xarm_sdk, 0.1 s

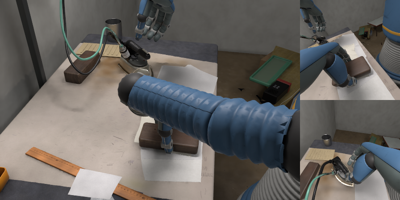R 779 -210 994, 36 10 -93, -27 -94 -21, 40, tips 26 42 198, 37 108 200, 7 107 199, -22 109 194. L 606 191 834, -18 -3 -98, -2 100 -2, 82, tips 27 -20 198, 37 -127 200, 7 -128 199, -22 -129 194. Camera 532 898 1497, 16 -79 -60, -98 -19 0
right.set_servo_cartesian([779.0, -210.4, 993.7, -167.5, -18.0, -20.0])
right.set_gripper_position(220)
right.move_thumb(26.5, 42.0, 197.6)
right.move_index(37.2, 108.0, 199.6)
right.move_middle(6.8, 107.5, 199.2)
right.move_ring(-21.9, 108.6, 193.6)
left.set_servo_cartesian([606.1, 191.0, 833.8, -178.7, -10.3, -179.0])
left.set_gripper_position(452)
left.move_thumb(26.5, -20.4, 198.0)
left.move_index(36.8, -127.4, 199.8)
left.move_middle(6.9, -128.5, 199.4)
left.move_ring(-22.0, -129.2, 193.5)

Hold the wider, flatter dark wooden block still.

right.set_servo_cartesian([795.5, -232.2, 987.9, -165.9, -14.3, -31.0])
right.move_thumb(26.4, 42.0, 197.6)
right.move_index(37.2, 108.1, 199.6)
right.move_middle(6.6, 107.1, 198.7)
right.move_ring(-21.9, 108.2, 193.7)
left.set_servo_cartesian([606.2, 191.2, 834.0, -178.6, -10.2, -179.0])
left.set_gripper_position(368)
left.move_thumb(27.3, -57.5, 192.0)
left.move_index(36.4, -106.7, 197.3)
left.move_middle(6.9, -116.6, 197.3)
left.move_ring(-21.9, -124.5, 192.9)
